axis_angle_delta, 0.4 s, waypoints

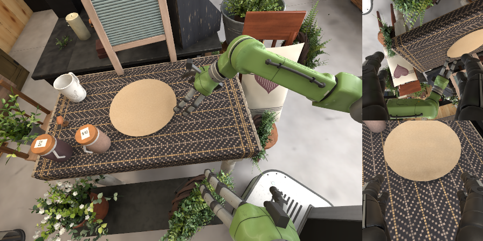R 648 0 114, 60 34 -72, 50 -87 0, 126, tips 18 -74 147, 18 74 147, -18 74 147, -18 -74 146. L 335 180 204, 47 -42 -78, 86 44 28, 126, tips 18 74 147, 18 -74 147, -18 -74 147, -18 74 147. Camera 369 263 606, 39 -30 -87, -76 -64 -11

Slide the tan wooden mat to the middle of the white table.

right position: -0.1 0.0 0.1; thumb: 0.0 0.0 0.0; index: 0.0 0.0 0.0; middle: 0.0 0.0 0.1; ring: 0.0 0.1 0.1
left position: 0.0 0.0 0.0
